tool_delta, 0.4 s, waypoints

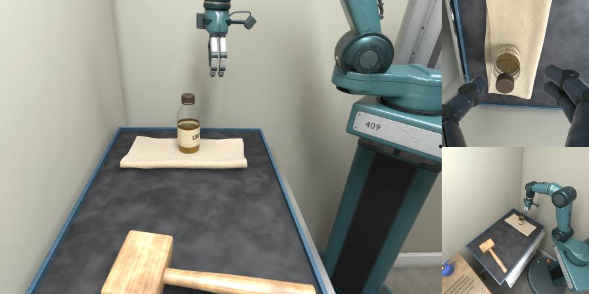R -8 179 701, -1 100 0, 19 0 -98, 56, tips 0 -36 122, 10 34 123, -10 35 123. Camera 1316, 2 50 87, 100 -4 0

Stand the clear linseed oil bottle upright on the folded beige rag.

R505502497500501500501t500500500i500500500m500500500
